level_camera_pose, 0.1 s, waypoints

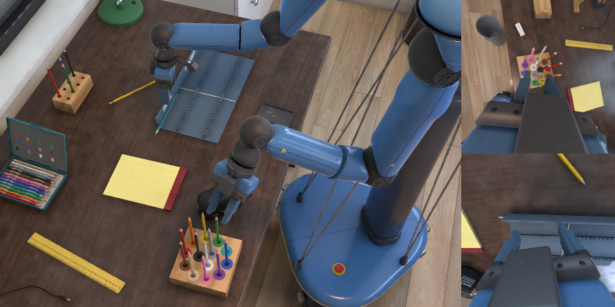R -225 1267 1139, -6 100 -2, 13 3 99, 78. L -51 1112 614, -38 83 -41, -80 -7 59, 32. Base. Camera 1357, -2 82 58, 100 2 0
R444817535494600498513503599078 L487778404462583459420493559032 B500500500

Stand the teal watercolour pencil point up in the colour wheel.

R437813530485599506475490596024 L487778404462583459420493560032 B501500501
